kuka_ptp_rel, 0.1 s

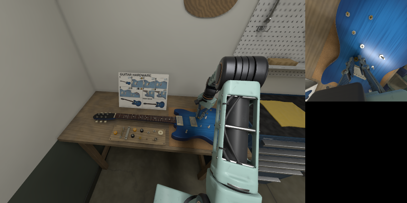R joints -3 45 -11 85 9 51 26, 594 -43 73, -1 -1 -100, -60 -80 1, 16. Torso joints 424. Base. Head 15 42. Camera 1 157 687, 72 19 -67, 26 -97 0

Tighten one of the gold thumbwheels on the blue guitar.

GRIP(0.0)
